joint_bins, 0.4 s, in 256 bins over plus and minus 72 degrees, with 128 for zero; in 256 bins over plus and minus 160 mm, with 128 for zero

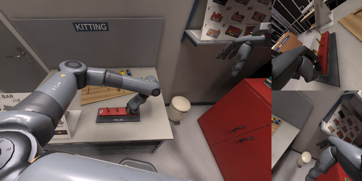R joints 53 105 -31 130 88 -70 50, 521 -295 1266, 0 0 -100, 100 0 0, 96, tips 17 -13 122, 29 106 123, 6 107 125, -18 107 121. L joints 75 34 -88 98 99 -103 -144, 439 82 928, 0 1 -100, 72 -70 -1, 31, tips 16 -22 124, 26 -69 124, 6 -69 124, -13 -41 58. Torso joints 749. Base. Head 10 50. Camera 126 13 1500, 63 11 -77, 17 -98 0

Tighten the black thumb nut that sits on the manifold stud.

128 128 128 128 128 128 128 255 128 128 128 128 128 128 128 128 128 128 128 128 121 138 139 122 147 143 169 84 128 128 128 128 128 129 128 127 129 128 129 132 128 128 128 128 128 128
